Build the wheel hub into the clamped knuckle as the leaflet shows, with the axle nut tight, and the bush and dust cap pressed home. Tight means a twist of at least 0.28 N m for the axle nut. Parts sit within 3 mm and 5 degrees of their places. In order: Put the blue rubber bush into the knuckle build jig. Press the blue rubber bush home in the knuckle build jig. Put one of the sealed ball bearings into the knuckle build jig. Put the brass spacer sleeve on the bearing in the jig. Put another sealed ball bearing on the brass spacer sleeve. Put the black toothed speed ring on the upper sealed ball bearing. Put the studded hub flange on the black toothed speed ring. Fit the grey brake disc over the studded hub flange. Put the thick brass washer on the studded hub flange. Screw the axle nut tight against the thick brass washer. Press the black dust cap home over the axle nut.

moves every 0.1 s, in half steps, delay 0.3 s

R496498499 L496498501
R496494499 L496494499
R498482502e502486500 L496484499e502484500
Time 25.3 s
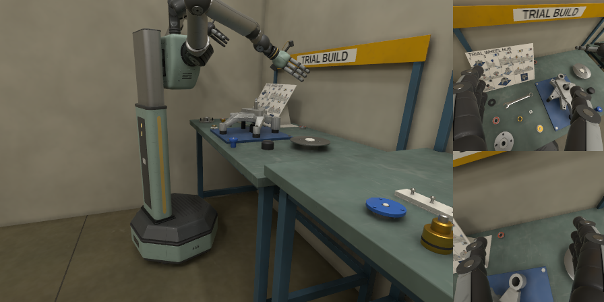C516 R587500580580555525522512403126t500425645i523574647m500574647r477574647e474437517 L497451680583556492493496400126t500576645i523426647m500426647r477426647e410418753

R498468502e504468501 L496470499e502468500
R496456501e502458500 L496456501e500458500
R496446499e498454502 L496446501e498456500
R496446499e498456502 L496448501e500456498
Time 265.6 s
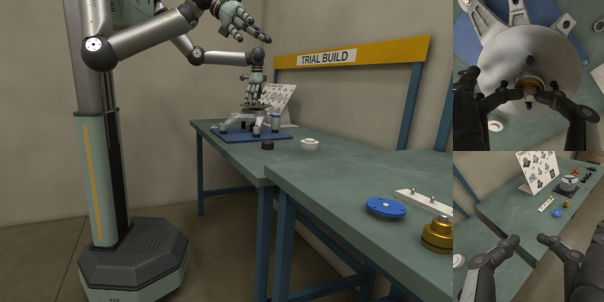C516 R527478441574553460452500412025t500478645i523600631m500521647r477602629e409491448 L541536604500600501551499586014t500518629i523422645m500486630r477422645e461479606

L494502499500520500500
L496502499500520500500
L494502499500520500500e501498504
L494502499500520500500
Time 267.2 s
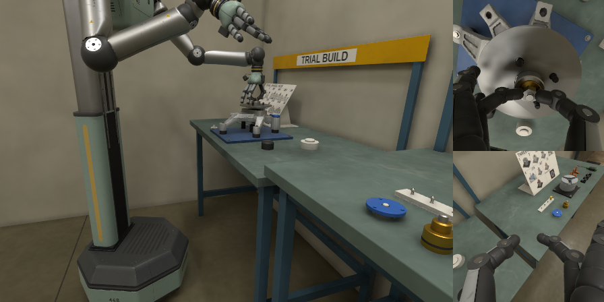C516 R527478441574553460452500412025t500478645i523600631m500521647r477602629e409491448 L541536604500600501580500559014t500518629i523422645m500486631r477423645e461479606

L496500497500518500500
L498500498500518500500
L498500498500518500500
L496500497500514500500
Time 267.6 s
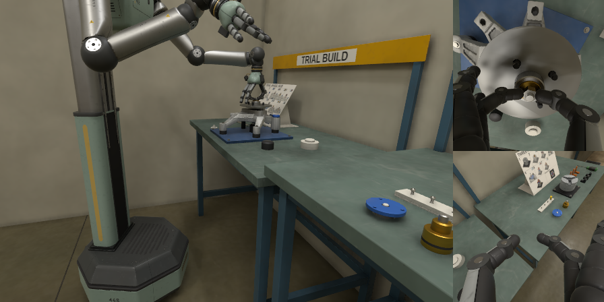C516 R527478441574553460452500412025t500478645i523600631m500521647r477602629e410491448 L541536605500600500587500549015t500518629i523422645m500486631r477423645e461479606

hold
hold
hold
L498498502500500500500
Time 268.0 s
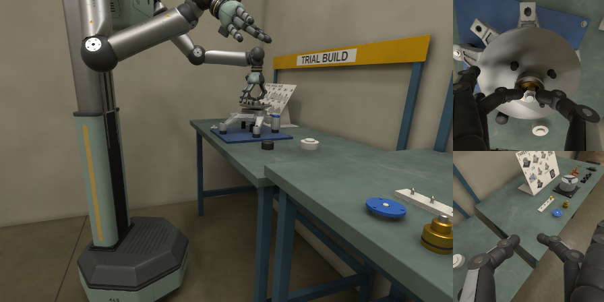C516 R527478441574553460452500412025t500478645i523600631m500521647r477602629e410491448 L541536605500600501591500542015t500519629i523422645m500486631r477423645e462479606

hold
hold
hold
L498500498498496500500t500489494m500518489
L499500496498492500500t500498499m500504499
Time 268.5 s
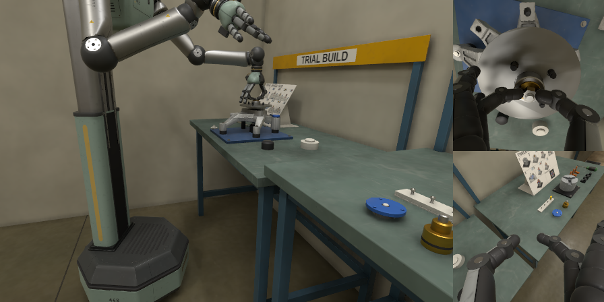C516 R527478441574553460452500412025t500478645i523600631m500521647r477602629e410491448 L541536605500600501591499542015t500518629i523422645m500486631r477423645e462479606

L499500496498492500500t500501500m500500501
Lm500499500
L498500498500500500500t500501500
Lt500502500m500499500
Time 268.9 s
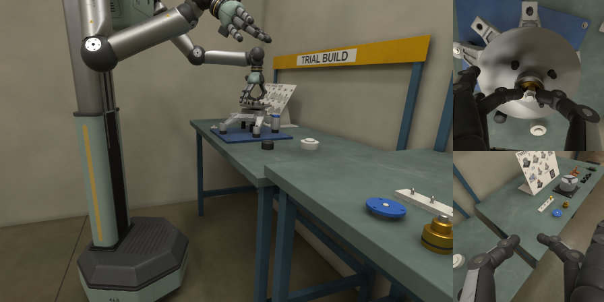C516 R527478441574553460452500412025t500478645i523600631m500521647r477602629e410491448 L541536605500600500589500546016t500519629i523422645m500485631r477423645e461479606

Lt500505500i500498499m500496500r500498499
L496500499500494500500t500506500i500488494m500494500r500489494e496504501
L496500499500462500500i500486492m500493500r500483491e486512496
L498500500500434500500i500486492m500494500r500485492
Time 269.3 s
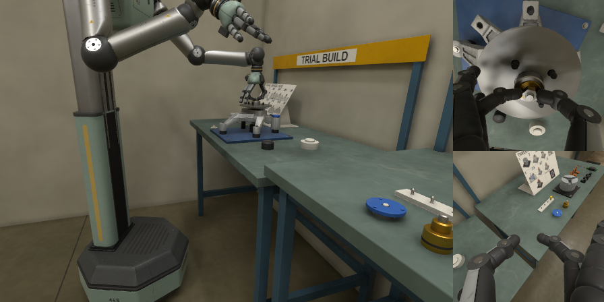C516 R527478441574553460452500412025t500478645i523600631m500521647r477602629e410491448 L541536604500600500589500546020t500521629i523422645m500484631r477422645e461479606

L498498500500450500500i500487491m500498500r500486491
L498498502500480500500i500489492m500501500r500491493
Lt500500501m500502500r500494494
Lt500498500r500497497
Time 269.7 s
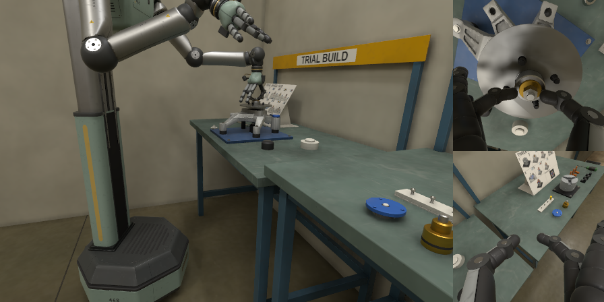C516 R527478441574553460452500412025t500478645i523600631m500521647r477602629e410491448 L541536604500600500570500572031t500525629i523405635m500477631r477404635e459482605

Lt500497500i500497497m500501500r500496496
L496498501t500497500r500498498
L496498501500498500500t500497500i500497497
hold
Lt500497499
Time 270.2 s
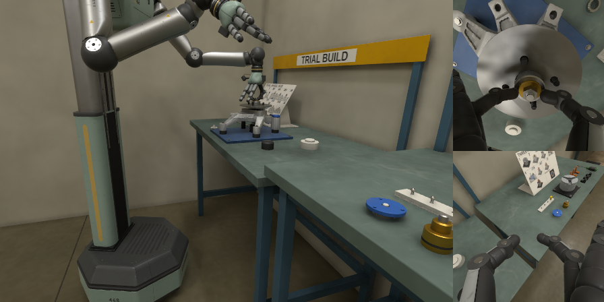C516 R527478441574553460452500412025t500478645i523600631m500521647r477602629e410491448 L541536604500600500568500573028t500525629i523400631m500479630r477401633e458482605

Lt500496499r500497498
L496498499500502500500
Lt500496498r500496497
Lt500496498r500496496
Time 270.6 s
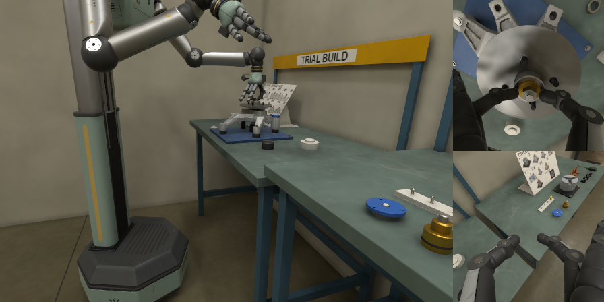C516 R527478441574553460452500412025t500478645i523600631m500521647r477602629e410491448 L541536604500600501568500574027t500524630i523400632m500479630r477403634e458482605

hold
Lt500495498r500497497
Lr500497498
L494500497
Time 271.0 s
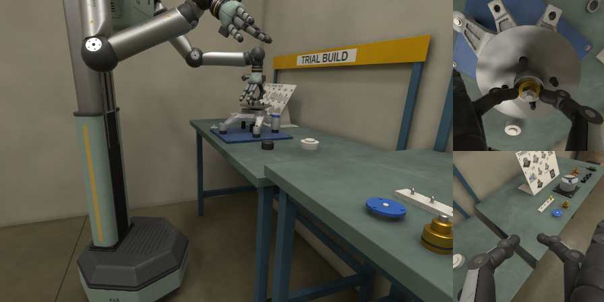C516 R527478441574553460452500412025t500478645i523600631m500521647r477602629e410491448 L541536604500600501568500573027t500524630i523400632m500479630r477400632e458482605

L494502497t500497498i500497498m500502500
L494502497498502500500t500499499m500505500
Lm500501500
Lt500492496i500501501m500510495r500502502
